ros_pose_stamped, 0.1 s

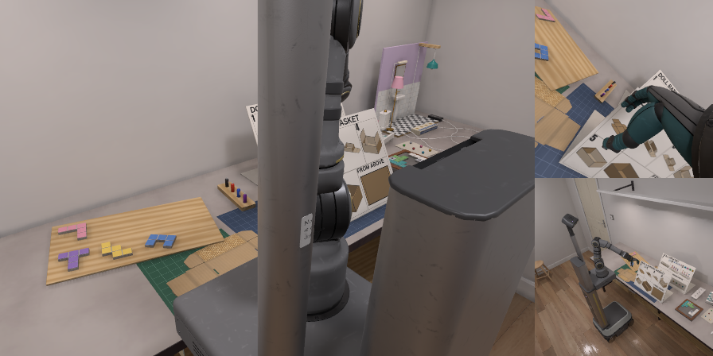R 357 -245 250, 0 0 -100, 99 -12 0, 60, tips 12 3 104, 18 75 105, 3 75 105. Base. Camera -276 357 636, 69 -56 -46, -63 -78 1
pose: {position: {x: 0.3574, y: -0.2446, z: 0.2505}, orientation: {x: -0.747, y: -0.665, z: 0.002, w: 0.000}}
gripper: {position: 0.0601}
thumb: {thumb_x: 0.0125, thumb_y: 0.0027, thumb_z: 0.1045}
index: {index_x: 0.0177, index_y: 0.0753, index_z: 0.1049}
middle: {middle_x: 0.0034, middle_y: 0.0755, middle_z: 0.1052}
base: {forward: 0.0000, left: 0.0000, turn_left: 0.000}

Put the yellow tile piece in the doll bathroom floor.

pose: {position: {x: 0.3803, y: -0.2041, z: 0.2412}, orientation: {x: -0.705, y: -0.710, z: 0.002, w: 0.000}}
gripper: {position: 0.0603}
thumb: {thumb_x: 0.0128, thumb_y: 0.0026, thumb_z: 0.1044}
index: {index_x: 0.0177, index_y: 0.0755, index_z: 0.1049}
middle: {middle_x: 0.0035, middle_y: 0.0756, middle_z: 0.1053}
base: {forward: 0.0000, left: 0.0001, turn_left: 0.000}
